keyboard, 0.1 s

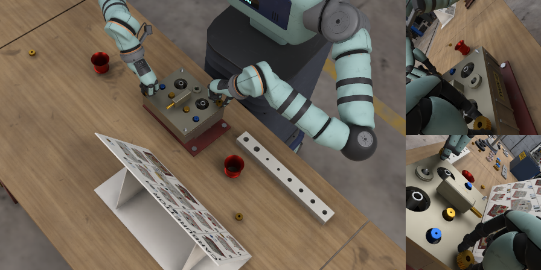R -77 1219 851, 0 100 0, 57 0 -82, 1, tips 2 29 104, 23 47 105, 5 38 58. L 117 1218 824, 0 100 0, 92 0 -40, 8, tips 13 -23 105, 13 -50 105, 5 -38 52. Base. Camera 2143, 5 86 50, 100 -6 0

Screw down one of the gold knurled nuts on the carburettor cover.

R> x1 thumb 1 -1 0 L> x8
